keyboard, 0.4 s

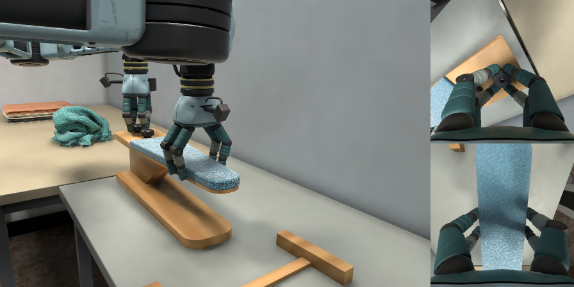R -30 204 617, 0 100 0, -84 0 -55, 62, tips 19 -38 131, 19 40 131, -19 43 131, -19 -42 131. L -197 184 884, 0 100 0, 2 0 100, 4, tips 20 9 130, 19 -11 131, -19 -10 130, -19 9 130. Base. Camera 1115, 0 25 97, 100 -1 0

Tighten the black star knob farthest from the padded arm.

R> x15 L> e43 x4 thumb 0 -1 -1 index 0 2 -1 middle 0 2 -1 ring 0 -2 -2
